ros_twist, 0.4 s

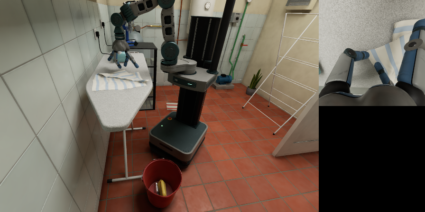R 390 -318 925, 0 0 -100, 100 7 0, 28, tips 0 -23 158, 124 0 138, 0 24 158, -124 0 138. Camera 1037 425 1229, -70 -46 -55, -58 82 4

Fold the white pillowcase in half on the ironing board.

twist: {linear: {x: -0.006, y: -0.002, z: -0.011}, angular: {x: 0.00, y: 0.00, z: 0.71}}
gripper: {position: 0.028}
thumb: {thumb_x: 0.000, thumb_y: 0.000, thumb_z: 0.000}
index: {index_x: 0.000, index_y: 0.000, index_z: 0.000}
middle: {middle_x: 0.000, middle_y: 0.000, middle_z: 0.000}
ring: {ring_x: 0.000, ring_y: 0.000, ring_z: 0.000}
